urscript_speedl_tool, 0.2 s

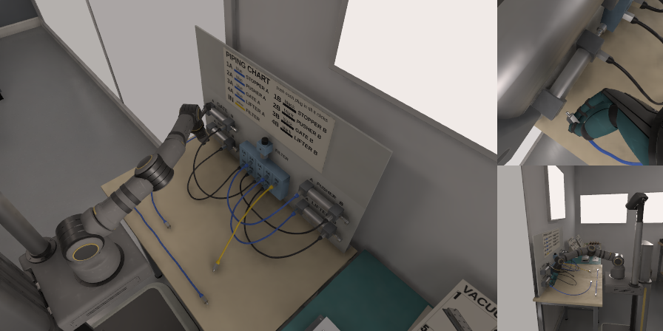R -191 976 1020, -24 61 75, 42 77 -49, 8, tips 12 30 104, 16 51 105, 3 50 105. Base. Camera 1058, 0 75 66, 100 -1 0

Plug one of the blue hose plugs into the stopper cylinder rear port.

speedl(in_tool([0.010, -0.003, 0.005, 0.00, 0.00, 0.00]), a=5)
rq_move(255)
set_thumb([-0.007, -0.025, 0.012])
set_index([0.002, 0.015, 0.007])
set_middle([-0.002, 0.006, 0.003])
set_base([0.000, 0.000, 0.00])
